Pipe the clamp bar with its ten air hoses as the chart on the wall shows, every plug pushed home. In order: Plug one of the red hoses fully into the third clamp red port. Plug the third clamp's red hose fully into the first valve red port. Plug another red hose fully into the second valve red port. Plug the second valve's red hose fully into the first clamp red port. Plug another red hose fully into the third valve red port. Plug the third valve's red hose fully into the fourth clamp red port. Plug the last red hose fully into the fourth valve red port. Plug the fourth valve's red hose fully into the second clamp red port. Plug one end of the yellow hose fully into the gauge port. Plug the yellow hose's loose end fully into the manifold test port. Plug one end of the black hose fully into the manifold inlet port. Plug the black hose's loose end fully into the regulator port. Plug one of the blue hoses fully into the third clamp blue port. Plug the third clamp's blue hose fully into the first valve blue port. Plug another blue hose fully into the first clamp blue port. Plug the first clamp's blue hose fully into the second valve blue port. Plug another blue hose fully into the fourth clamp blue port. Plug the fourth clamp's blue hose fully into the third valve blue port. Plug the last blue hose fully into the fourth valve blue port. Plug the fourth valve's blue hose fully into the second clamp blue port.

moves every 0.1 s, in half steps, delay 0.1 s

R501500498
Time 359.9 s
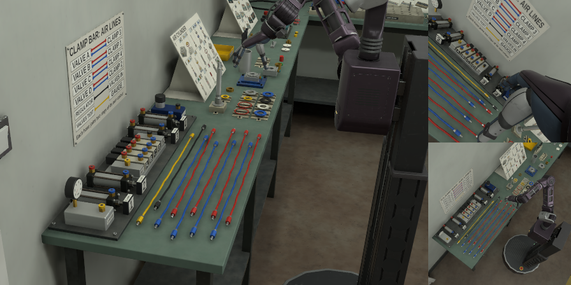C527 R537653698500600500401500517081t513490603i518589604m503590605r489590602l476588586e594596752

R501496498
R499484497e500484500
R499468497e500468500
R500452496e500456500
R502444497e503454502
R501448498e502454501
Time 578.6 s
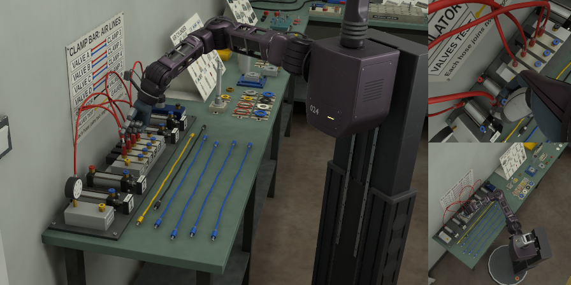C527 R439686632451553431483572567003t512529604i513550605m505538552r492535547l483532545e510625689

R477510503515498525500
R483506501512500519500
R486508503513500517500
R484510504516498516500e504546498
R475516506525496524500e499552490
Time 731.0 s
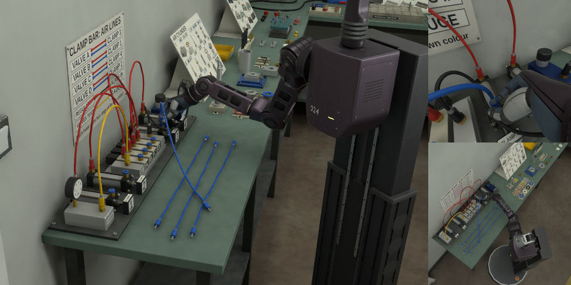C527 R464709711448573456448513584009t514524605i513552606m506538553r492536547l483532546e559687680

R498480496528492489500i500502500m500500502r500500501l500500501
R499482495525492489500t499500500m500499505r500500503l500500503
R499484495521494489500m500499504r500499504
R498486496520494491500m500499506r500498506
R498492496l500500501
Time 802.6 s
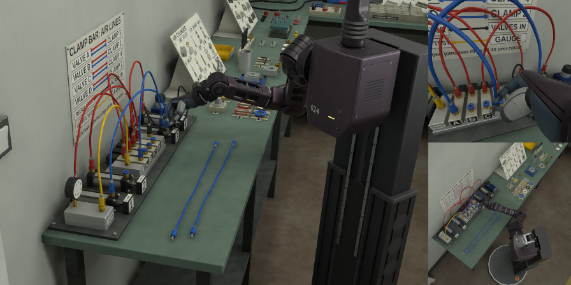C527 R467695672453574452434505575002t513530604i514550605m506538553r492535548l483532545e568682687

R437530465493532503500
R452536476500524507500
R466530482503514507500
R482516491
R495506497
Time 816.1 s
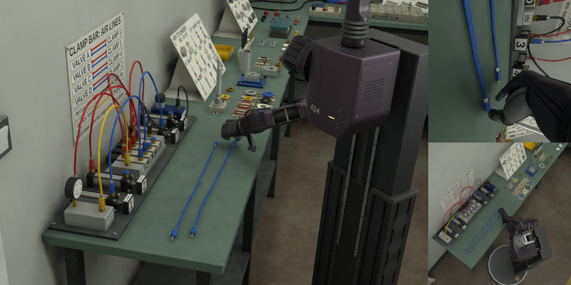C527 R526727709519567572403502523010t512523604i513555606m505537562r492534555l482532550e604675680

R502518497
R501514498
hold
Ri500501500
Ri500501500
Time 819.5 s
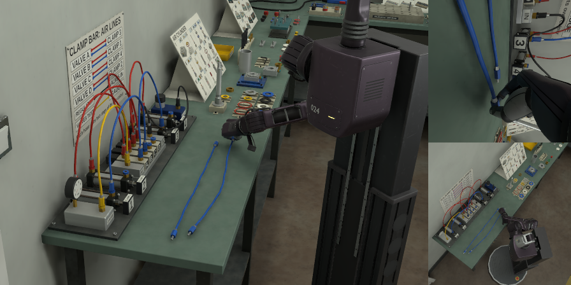C527 R527724709520567572403502524001t512529604i513549605m505537554r492533549l483532545e604674680

R482464503485510514500
R464446514477516523500e486488524
R447436519471520529500e475504518
R434426528471520534500e463516511
R432422532472522535500
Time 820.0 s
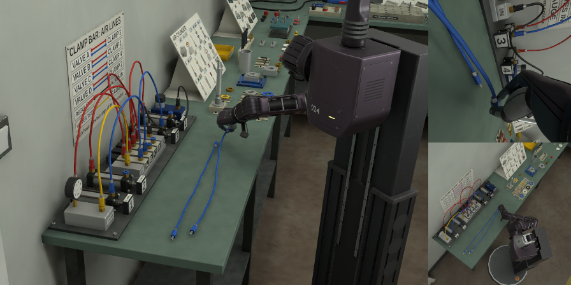C527 R518714711514581556407491536001t512529604i513549605m505537554r492533549l483532545e600674684

R429418537474522536500
R431418542476520537500
R432422548476520537500e445490535
R433426553472518539500e444486536
R438442554468518539500e445492526
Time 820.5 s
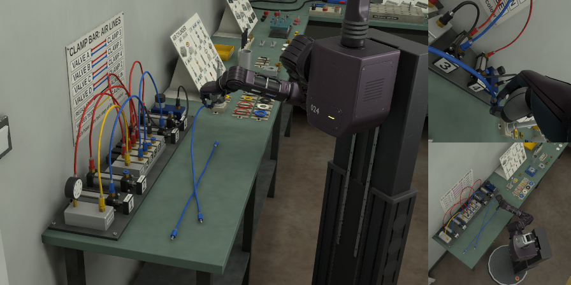C527 R500694722495594534421475556002t512529604i513549605m505537554r492533549l483532545e586674691

R441458553463516539500
R446478552460514537500
R453496549455514536500
R459512545455512533500
R462526540453510532500
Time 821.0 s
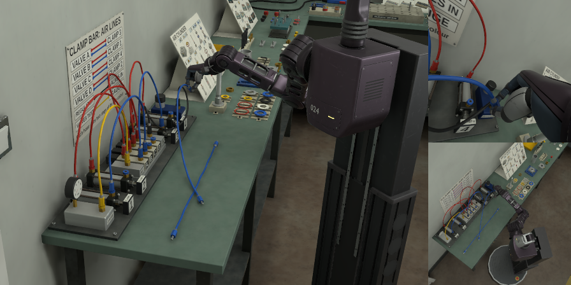C527 R485688735466594502438476575002t511529604i513548605m505537554r492533549l483532545e573675693

R463538534450508529500
R465546528450508526500
R468546523454506522500
R470544515461506519500
R475538506471504513500
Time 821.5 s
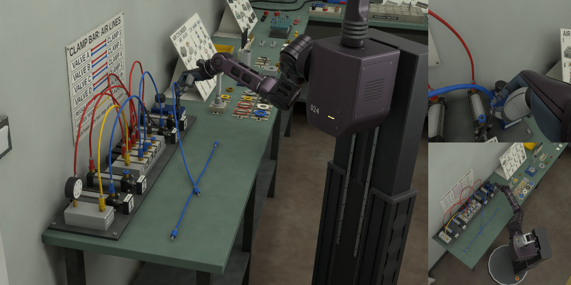C527 R475697742445577467446498584002t511528605i513548605m505537554r492533549l483532545e562676693

R479528499482502508500
R488514497
hold
hold
hold
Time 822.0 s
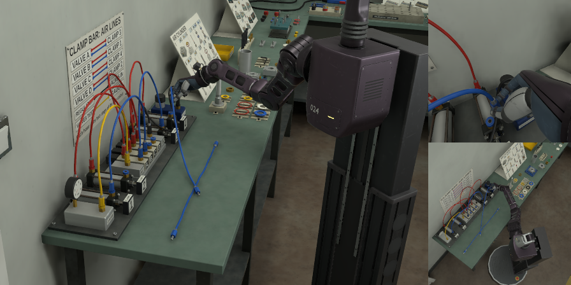C527 R472702742441570460447505585002t510528605i513548605m505537554r492533549l483532545e558676693

hold
hold
hold
hold
hold
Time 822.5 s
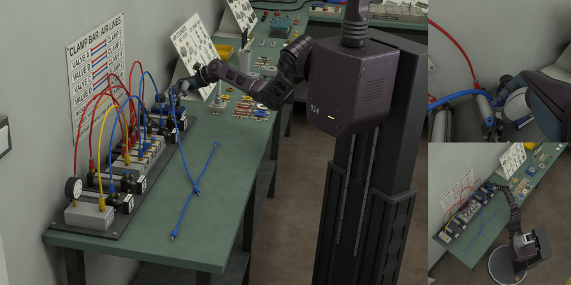C527 R472702742441570460448505585002t510528604i513548605m505537554r492533549l483532545e558676693

hold
hold
hold
hold
hold
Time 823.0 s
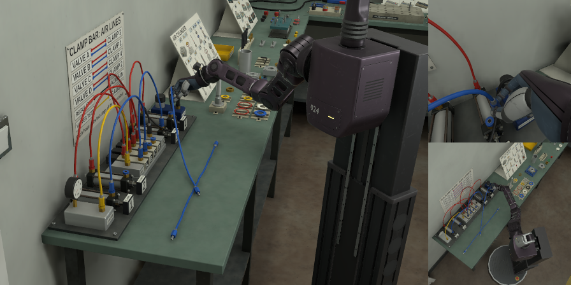C527 R472702742441570460448505585002t510528604i513548605m505537554r492533549l483532545e558676693

hold
hold
hold
hold
hold
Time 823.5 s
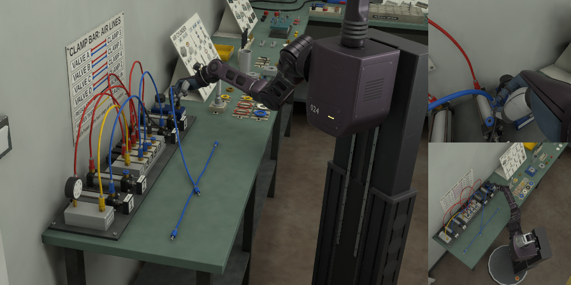C527 R472702742441570460448505585002t510528604i513548605m505537554r492533549l483532545e558676693

hold
R498504492491500499500
R495508485484500500500
R493510480480500498500
R493508480480500498500
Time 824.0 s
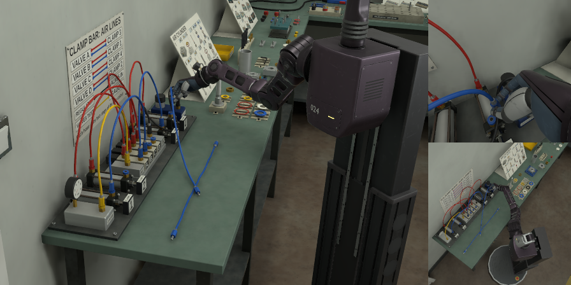C527 R471703741441567455448511584002t510528604i513548605m505537554r492533549l483532545e556676692

R496508484485500498500
R495508488
R498508492
R499508495
R499510497
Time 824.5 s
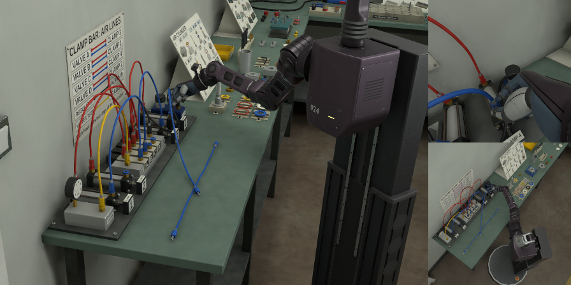C527 R471705738442564449448519583002t510528604i513548605m505537554r492533549l483532545e555676692

R498510496
R498508496
hold
R500504496498500499500
hold
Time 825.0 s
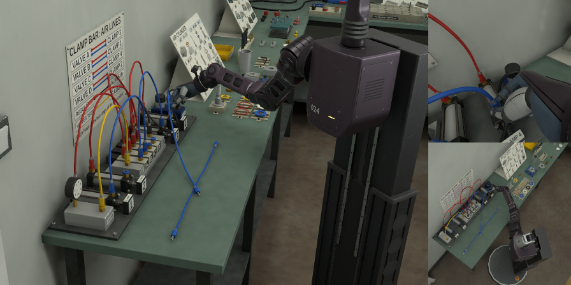C527 R470706738442564449448518583002t510528605i513548605m505537554r492533549l483532545e555676692

hold
hold
hold
hold
R499508497
R499512497
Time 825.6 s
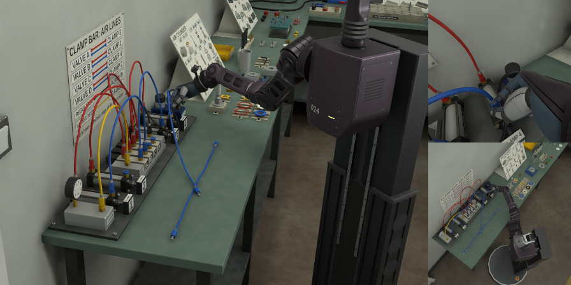C527 R470706738442563449448519583002t510528605i513548605m505537554r492533549l483532545e555676692

R500512496
hold
hold
hold
R500500496
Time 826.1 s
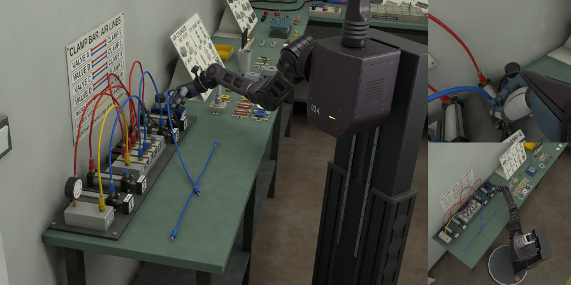C527 R470707738441563449448519583002t511528605i514547605m505537554r492533549l483532545e554676692

R500492496
R499490495
hold
hold
hold
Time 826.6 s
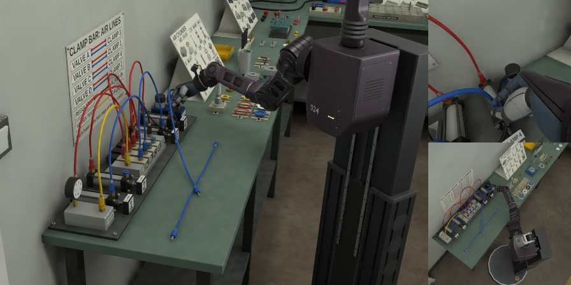C527 R470705738442564449448519583002t510528605i513548605m505537554r492533549l483532545e555676692

hold
hold
hold
hold
hold
hold
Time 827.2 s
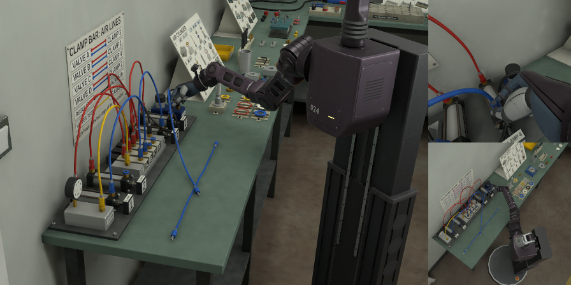C527 R470705738442563449448519583002t510528605i513548605m505537554r492533549l483532545e555676692

hold
hold
R499502497498500503500
R500506496494500506500
R500510496
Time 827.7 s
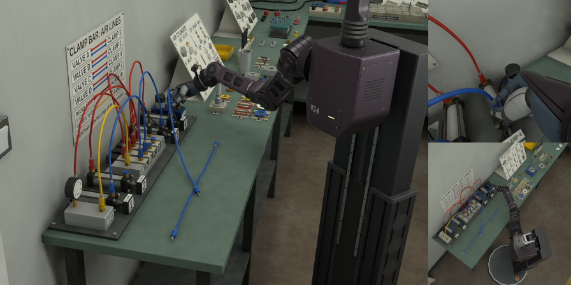C527 R470706738441562448448519583002t510528605i513548605m505537554r492533549l483532545e555676692

R500510496
R499506497
hold
hold
hold
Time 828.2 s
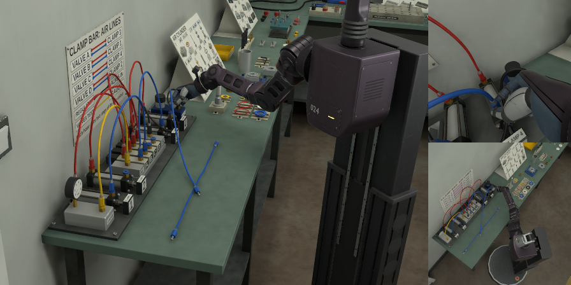C527 R470707738440560447447520583002t510528605i513548605m505537554r492533549l483532545e554676691

R499506497
R499508497498500499500
R499512497
R499514497497500498500
R500516496
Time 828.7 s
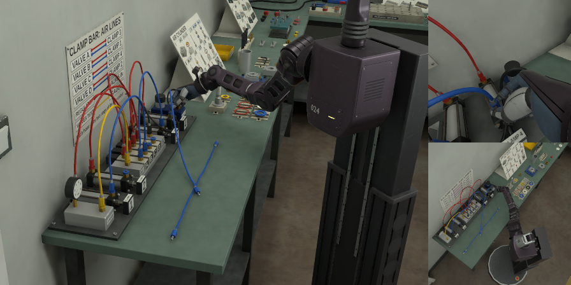C527 R470708738440560447447521583002t511528605i514548605m505537554r492533549l483532545e553676692

R500516496
hold
hold
hold
hold
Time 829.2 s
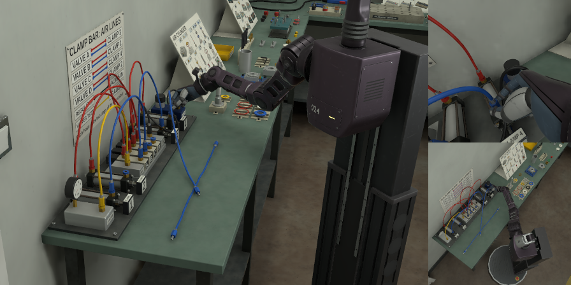C527 R470709738440560447447521582002t512528605i514547605m505537554r492533549l483532545e553676691

hold
R501504494t502503499i501497499m500500506r499500504l499501504
R501500494t502495500i499509501r500500505
Ri499510500m500500505
R500498496503500499500t502496499i498510500r500500502l500500502
R499494497509498496500t500498499i498507500m500500502r500500502
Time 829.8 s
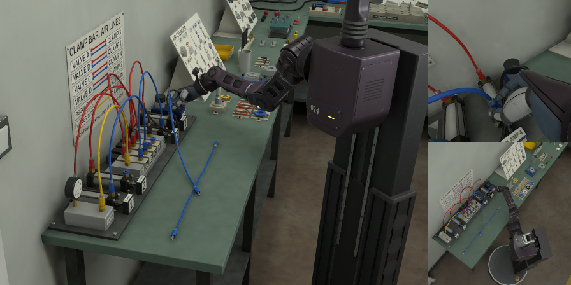C527 R470709738441560446448522582009t513524605i513554605m505537560r492533554l482533549e554676691

R498490496520496491500t499500500
R496488495523494488500i499502501m500500502
R499488495526492488500i499500501
R499486495527492486500t500501500
R497486493530492485500i500498500
